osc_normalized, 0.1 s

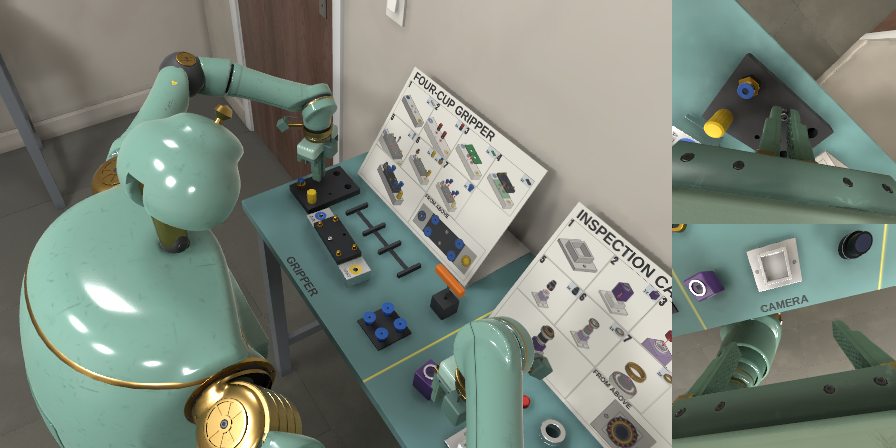R 375 -333 996, -1 0 -100, 0 -100 0, 110. L 535 398 840, 0 0 -100, 87 50 1, 8. Base. Camera 30 -563 1828, 34 59 -73, 87 -50 0

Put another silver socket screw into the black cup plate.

[0.000, 0.000, 0.000, 0.000, 0.000, 0.000, -1.00, -0.001, -0.012, 0.106, 0.007, 0.011, 0.042, 1.00, 0.000, 0.000, 0.000]
